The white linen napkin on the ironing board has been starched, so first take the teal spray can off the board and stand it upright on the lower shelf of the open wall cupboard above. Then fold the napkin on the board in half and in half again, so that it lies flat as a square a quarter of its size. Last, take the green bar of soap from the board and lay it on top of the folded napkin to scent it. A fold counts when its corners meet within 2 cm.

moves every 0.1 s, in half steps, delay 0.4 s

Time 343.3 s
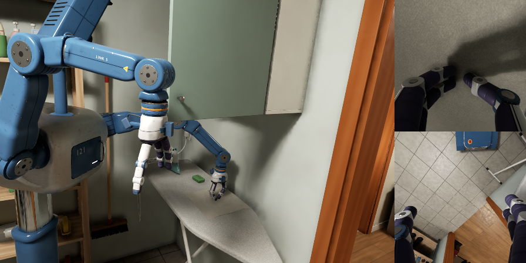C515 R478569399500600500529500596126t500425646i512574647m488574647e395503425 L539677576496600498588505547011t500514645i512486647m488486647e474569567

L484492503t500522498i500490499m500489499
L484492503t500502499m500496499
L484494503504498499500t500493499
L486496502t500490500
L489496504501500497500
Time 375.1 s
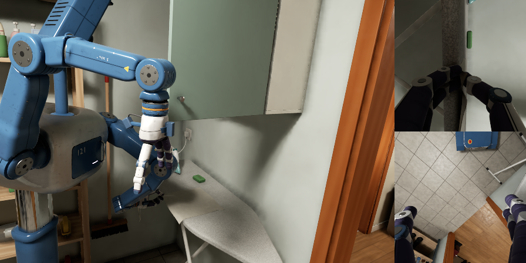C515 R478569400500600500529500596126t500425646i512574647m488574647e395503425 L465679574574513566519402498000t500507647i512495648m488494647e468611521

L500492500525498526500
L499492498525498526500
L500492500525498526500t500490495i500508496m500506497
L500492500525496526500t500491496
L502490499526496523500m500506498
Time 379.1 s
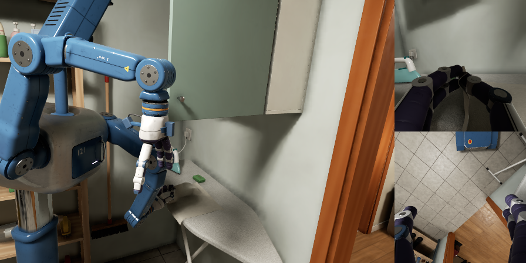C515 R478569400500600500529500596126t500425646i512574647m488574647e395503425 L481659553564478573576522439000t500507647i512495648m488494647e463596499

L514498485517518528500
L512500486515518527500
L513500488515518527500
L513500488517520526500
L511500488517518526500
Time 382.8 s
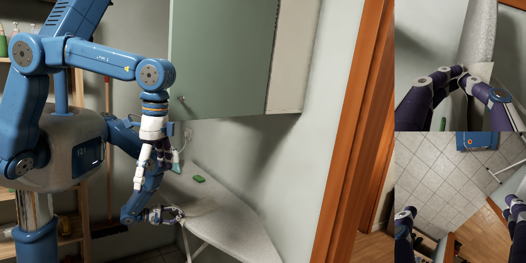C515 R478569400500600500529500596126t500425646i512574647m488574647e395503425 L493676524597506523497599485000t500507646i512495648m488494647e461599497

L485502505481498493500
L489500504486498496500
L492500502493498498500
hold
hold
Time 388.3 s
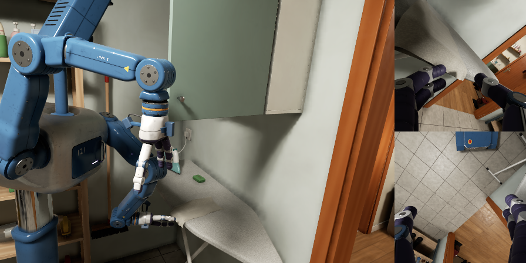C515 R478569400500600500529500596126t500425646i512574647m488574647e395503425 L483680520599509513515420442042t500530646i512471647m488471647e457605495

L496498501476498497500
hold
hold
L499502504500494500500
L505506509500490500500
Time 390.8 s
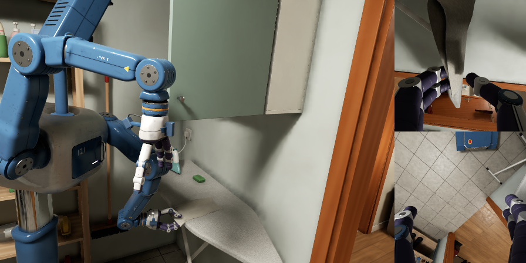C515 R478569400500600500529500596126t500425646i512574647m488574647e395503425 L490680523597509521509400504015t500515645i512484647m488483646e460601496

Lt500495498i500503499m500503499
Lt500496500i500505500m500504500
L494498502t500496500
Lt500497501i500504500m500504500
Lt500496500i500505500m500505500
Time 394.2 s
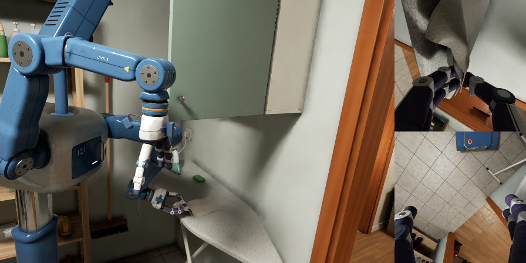C515 R478569400500600500529500596126t500425646i512574647m488574647e395503425 L496664528591541507537413533000t500511647i512494649m488493648e470568508

L516474516496490535500
L516476516497490537500
L517476515496488535500
L515478514494488533500
L515480514491488532500
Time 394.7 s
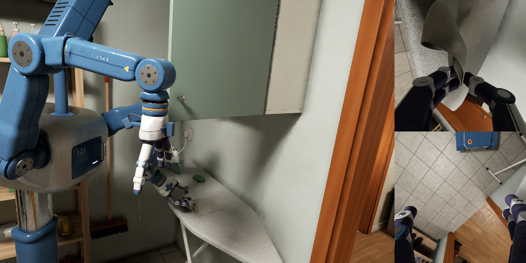C515 R478569400500600500529500596126t500425646i512574647m488574647e395503425 L500658532573567512559429539000t500510647i512494649m488492648e466538524

L513482515486488529500
L511484515483486526500
L505490517477486520500
L505494517473484513500
L507504523476480510500
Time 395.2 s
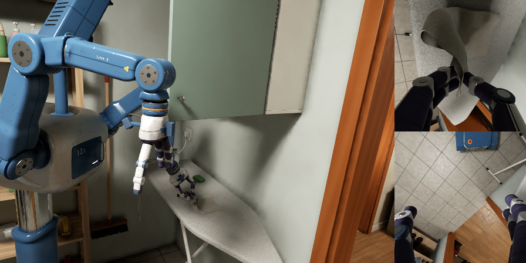C515 R478569399500600500529500596126t500425646i512574647m488574647e395503425 L504653535549586512572452551000t500510646i512494649m488492648e458524548

L511512528482480510500
L511516528495486510500
L509516522504492511500
L504510513505496509500
L496506508504498505500
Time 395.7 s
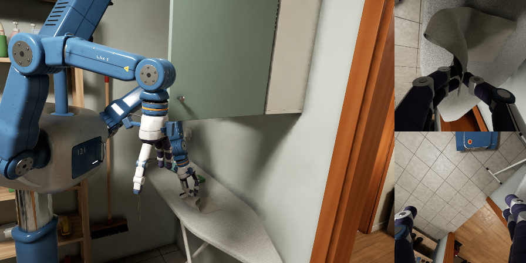C515 R478568400500600500529500596126t500425646i512574647m488574647e395503425 L508652538536593499568474569000t500510646i512494649m488492648e454528573

hold
hold
hold
hold
hold
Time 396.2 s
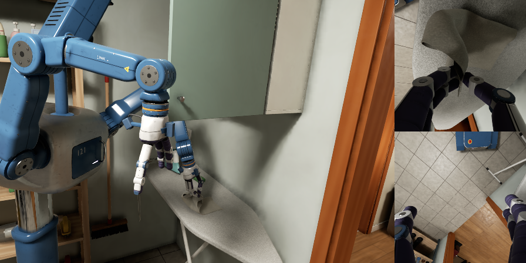C515 R478569399500600500529500596126t500425646i512574647m488574647e395503425 L511654540531595502566477571000t500510646i512494649m488492648e456529571

hold
L492506515496500508500
L495508523491500511500
L498508526490500514500
L500508527490502514500
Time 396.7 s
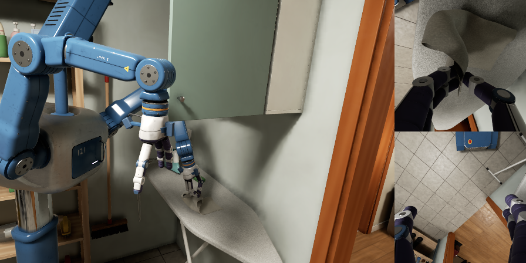C515 R478569400500600500529500596126t500425646i512574647m488574647e395503425 L511654541531595502566477571000t500510646i512494649m488492648e456529571

L500506527490502514500
L500504525489500512500
L501504525487500512500
L501504525486498515500
L505502523484496516500
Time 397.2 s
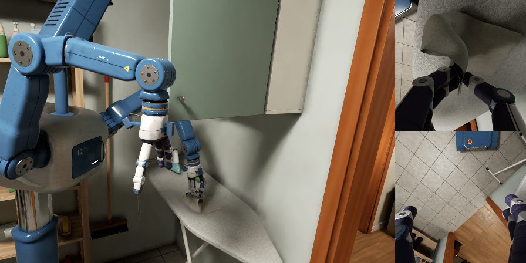C515 R478568400500600500529500596126t500425646i512574647m488574647e395503425 L514656545519598492569492572000t500510646i512494649m488492648e455535579

L508500520482496516500
L509500516478492515500
L510502512471490513500
L508508512468490512500
L509514514466490513500
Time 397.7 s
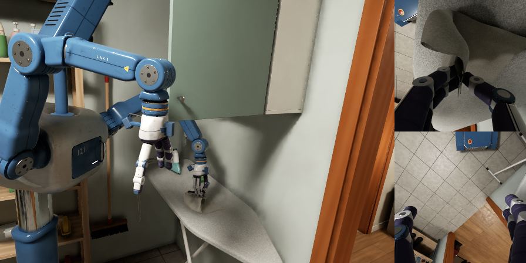C515 R478568400500600500529500596126t500425646i512574647m488574647e395503425 L518658549506597478567512574000t500510646i512494649m488492648e457541583

L512520517466488513500
L519526519468484512500
L526528521476482512500
L527524519485482511500
L517514514492486509500
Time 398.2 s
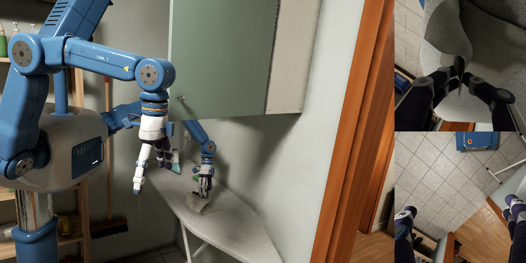C515 R478568400500600500529500596126t500425646i512574647m488574647e395503425 L523662550498587451557541571000t500510646i512494649m488492648e462552583

L505506509497492505500
L498498507
L494496506502496499500
hold
hold
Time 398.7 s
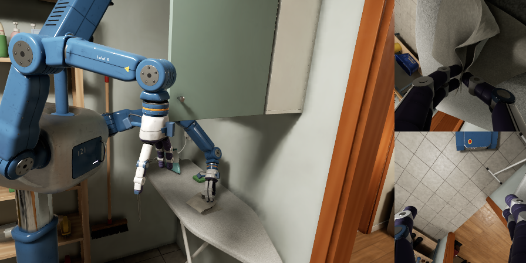C515 R478569400500600500529500596126t500425646i512574647m488574647e395503425 L529668553497580440544555571000t500510646i512494649m488492648e469565578

hold
hold
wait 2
L501500510503496503500
L509504514504492505500
L513508515504490507500
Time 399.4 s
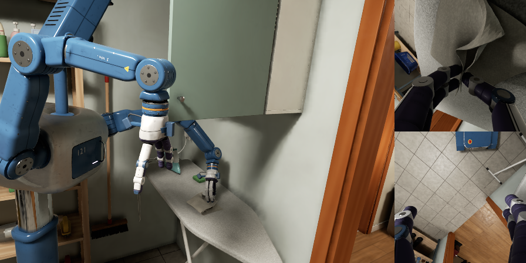C515 R478569400500600500529500596126t500425646i512574647m488574647e395503425 L530668553498580440543555571000t500510646i512494649m488492648e469565578

L514508517504488507500
L513508515504488505500
L511506515506488505500
L508504512506490505500
L504502511503492503500
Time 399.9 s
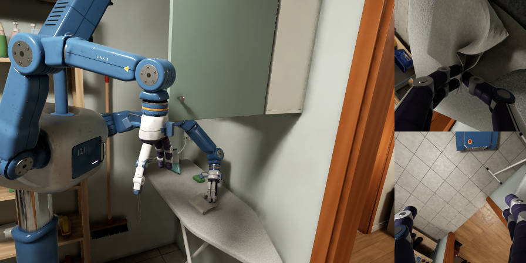C515 R478569400500600500529500596126t500425646i512574647m488574647e395503425 L533671556498581442536555575000t500510646i512494649m488492648e471569576

L499500509503494501500
hold
hold
hold
hold
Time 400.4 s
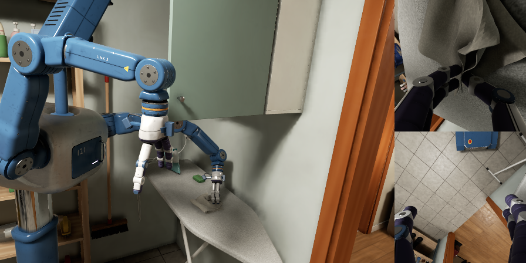C515 R478569400500600500529500596126t500425646i512574647m488574647e395503425 L537673558498583444529554579000t500510646i512494649m488492648e472575573

hold
R496498501
L490494503501504497500
L492494500501512491500
L491496499500518487500
L491496497501524483500
L491496497501524483500
L493494498501522483500
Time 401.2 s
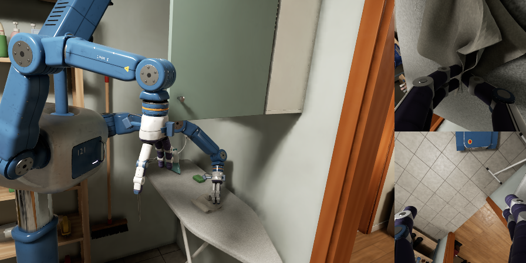C515 R478569400500600500529500596126t500425646i512574647m488574647e395503425 L538673558498583444534553578000t500510646i512494649m488492648e472575573

L492494500500516487500
hold
hold
hold
hold
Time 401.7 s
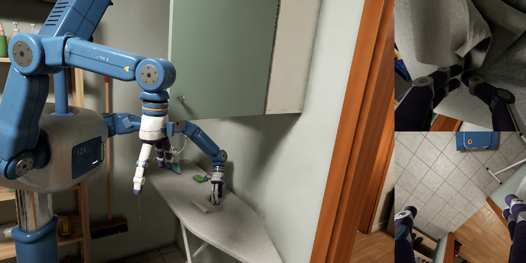C515 R478569400500600500529500596126t500425646i512574647m488574647e395503425 L538673556498583444556547568000t500510646i512494649m488492648e473575572

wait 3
L490494501t500486493i500514493m500512494
Lt500492496i500507495m500506496
L489492499t500503498i500494497m500495498
L487490500t500502500i500496498m500497499
L487490500t500512500i500487498m500488499
L488492502t500507501i500492500m500493500
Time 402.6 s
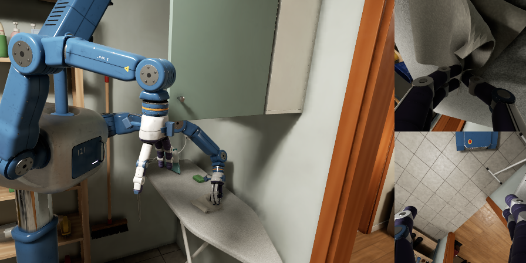C515 R478568400500600500529500596126t500425646i512574647m488574647e395503425 L538673556498583444556547568000t500510646i512493649m488492648e473574572

L488494502t500508500i500491500m500492500
L490492501t500504500i500495500m500495500
L493490504i500496500
L498490507t500504500i500496500m500496500
L500490508
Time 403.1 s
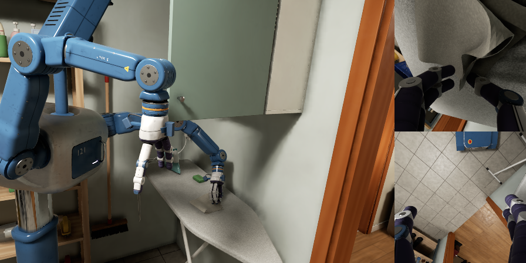C515 R478568400500600500529500596126t500425646i512574647m488574647e395503425 L537672555499583444556547568019t500519646i512483646m488483647e472572573

L500488508t500504500i500496500m500496500
L501488510
L501488510t500505500i500495500m500495500
L500486508
L500482508t500505500i500495500m500495500
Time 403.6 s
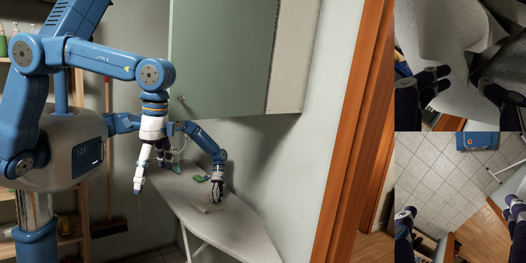C515 R478569400500600500529500596126t500425646i512574647m488574647e395503425 L538671556498583444556547568030t500524646i512477646m488477647e472573572

L497468509t500505500i500495500m500495500
L491448511t500505500i500495500m500495500
L488428516t500506500i500493500m500493500
L489422518t500505500
L490446514
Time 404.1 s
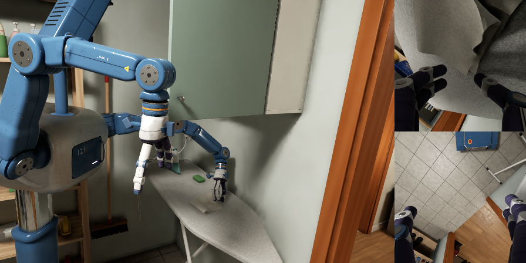C515 R478569400500600500529500596126t500425646i512574647m488574647e395503425 L541668557498583444556547568043t500531646i512471646m488471647e473574572

hold
hold
hold
hold
hold
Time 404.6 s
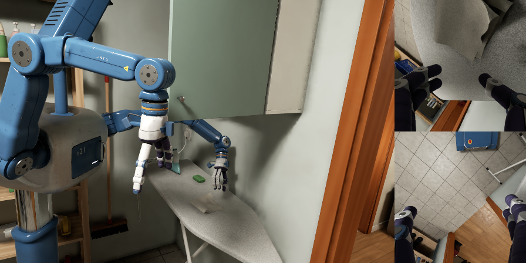C515 R478568400500600500529500596126t500425646i512574647m488574647e395503425 L541654560499583444557547568055t500537646i512464646m488464647e470564576

L489492504
hold
hold
hold
L488508495
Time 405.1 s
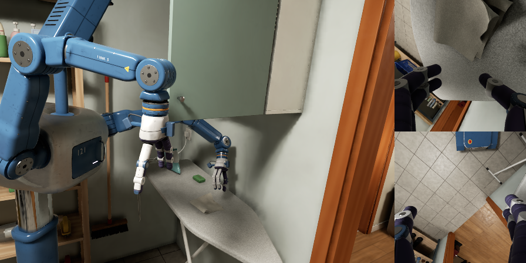C515 R478568400500600500529500596126t500425646i512574647m488574647e395503425 L541655560498583444557547568056t500537646i512464646m488464647e470564576

L488522487
L486532481
L486538477
L486538475
L487534479
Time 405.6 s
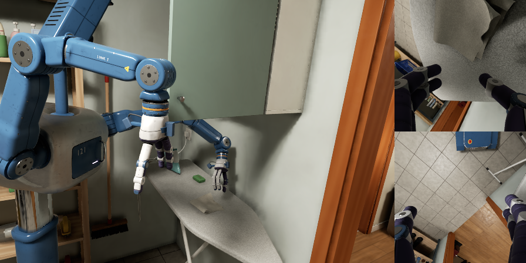C515 R478568400500600500529500596126t500425646i512574647m488574647e395503425 L541657558498583444557547568056t500537646i512464646m488464647e471565575

L489522487
L489510493
hold
hold
L491496505
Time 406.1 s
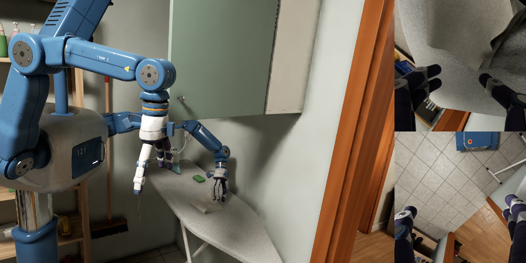C515 R478569400500600500529500596126t500425646i512574647m488574647e395503425 L540667551498583444556547568056t500537646i512464646m488464647e473570570

hold
L491496505
L491498505
L492504507
L492506507
L491504505
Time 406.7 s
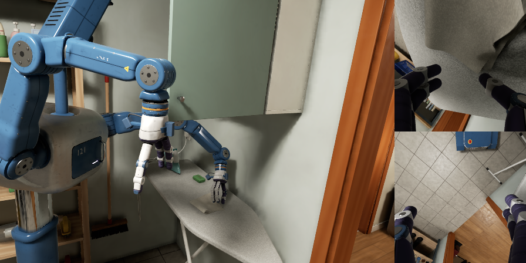C515 R478569400500600500529500596126t500425646i512574647m488574647e395503425 L540668551498583444556547568056t500537646i512464646m488464647e473570570

L490502503
L489502506
L489500506
L491498505
hold
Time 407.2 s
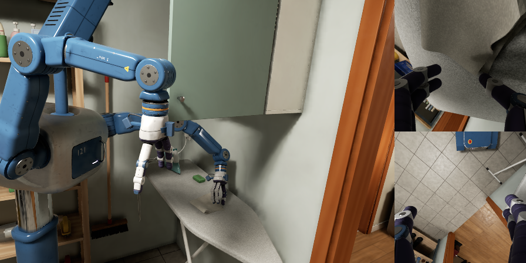C515 R478569400500600500529500596126t500425646i512574647m488574647e395503425 L540670551498583444556547568056t500537646i512464646m488464647e473572569

L490498503
hold
L490498503
hold
L489498504
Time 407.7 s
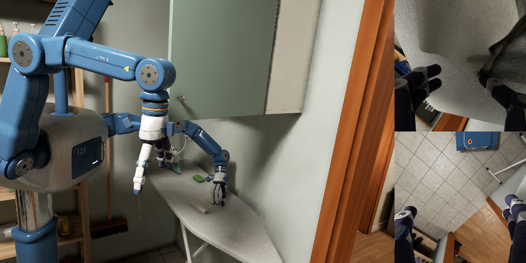C515 R478568400500600500529500596126t500425646i512574647m488574647e395503425 L540671551498583444556547568056t500537646i512464646m488464647e474574569

hold
L491498505
L491498505
hold
R494500502 L490494503
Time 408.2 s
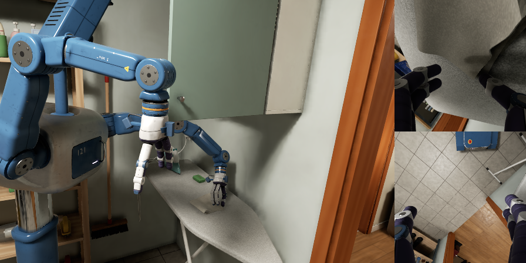C515 R478569400500600500529500596126t500425646i512574647m488574647e395503425 L540672551498583444556547568056t500537646i512464646m488464647e474574569

Lt500501500
hold
hold
Lt500501500
hold
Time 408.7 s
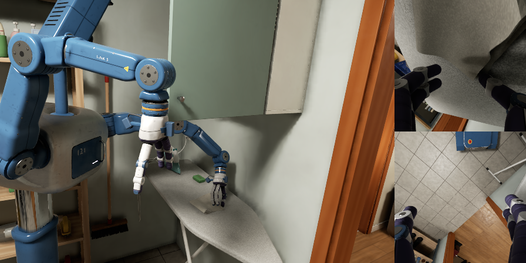C515 R478569400500600500529500596126t500425646i512574647m488574647e395503425 L540672551498583444556547568055t500536646i512464646m488464647e474574569

hold
L489496504
L489498504t500501500
L490498503
L492498500
L492498496
L491498492t500502500
L493498490
L493498490
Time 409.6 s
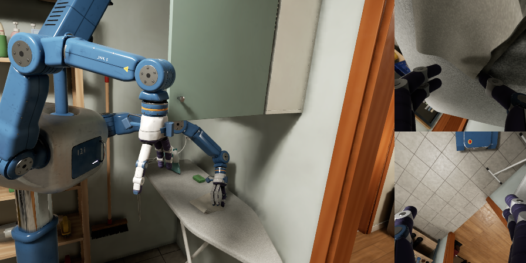C515 R478569400500600500529500596126t500425646i512574647m488574647e395503425 L540673551499583444557547568055t500537645i512464646m488464647e474575569

L491498490
L489500493
hold
hold
hold
